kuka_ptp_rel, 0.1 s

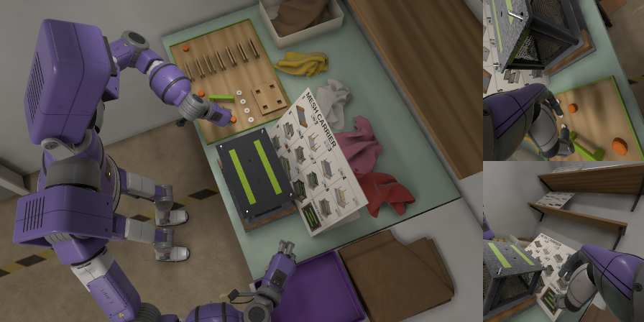R joints 43 52 -25 76 121 -58 -62, 516 -260 235, 14 53 -84, 60 63 50, 34, tips 15 23 124, 24 71 125, 6 71 125, -10 40 66. L joints 28 52 -47 122 10 -84 3, 361 282 103, 3 70 -72, -75 49 44, 15, tips 17 -26 106, 17 -68 107, 6 -44 75, -10 -40 66. Torso joints 504. Base. Camera 454 -413 1414, -2 35 -94, 100 -8 -5

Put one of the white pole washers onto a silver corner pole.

R: GRIP(33.7)
L: PTP_REL {A1 -0.32, A2 1.35, A3 4.23, A4 -3.98, A5 5.97, A6 4.34, A7 2.14}
L: GRIP(15.5)
